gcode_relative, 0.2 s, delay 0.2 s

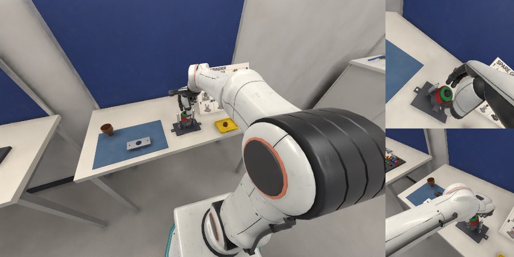R 599 29 127, 0 0 -100, 99 10 0, 61, tips 22 25 177, 34 107 178, 9 108 178, -14 57 94, -30 56 84. Camera 19 136 592, 68 -17 -72, -25 -97 0

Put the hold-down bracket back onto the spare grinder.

G91 G1 X-0.8 Y3.3 Z25.1 A0.0 B0.0 C0.0 S63.8
M100 (thumb) 0.1 -1.2 0.0
M100 (index) 0.0 1.0 0.0
M100 (middle) 0.1 1.4 0.1
